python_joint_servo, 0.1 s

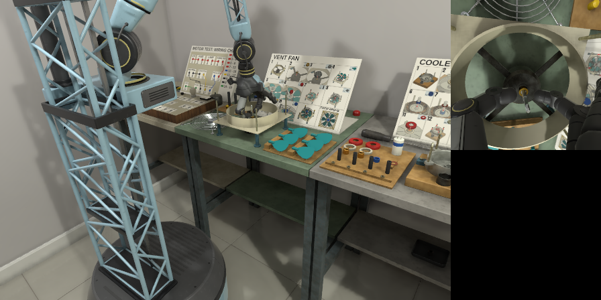R joints 45 33 10 137 20 4 -52, 456 -244 875, 16 3 -99, 98 -8 16, 29, tips 0 -28 158, 30 125 157, 0 24 160, -30 123 158. Torso joints 555. Camera -541 -923 1322, 68 58 -45, 61 -79 -8
arm.servo_j([0.782, 0.573, 0.175, 2.390, 0.345, 0.076, -0.905])
arm.gripper.move(0.029)
arm.move_thumb(0.000, -0.028, 0.158)
arm.move_index(0.030, 0.125, 0.157)
arm.move_middle(0.000, 0.024, 0.160)
arm.move_ring(-0.030, 0.123, 0.158)
torso.move(0.555)

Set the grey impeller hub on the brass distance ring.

arm.servo_j([0.781, 0.569, 0.174, 2.390, 0.345, 0.081, -0.904])
arm.gripper.move(0.028)
arm.move_thumb(0.000, -0.027, 0.158)
arm.move_middle(0.000, 0.025, 0.160)
arm.move_ring(-0.030, 0.124, 0.157)
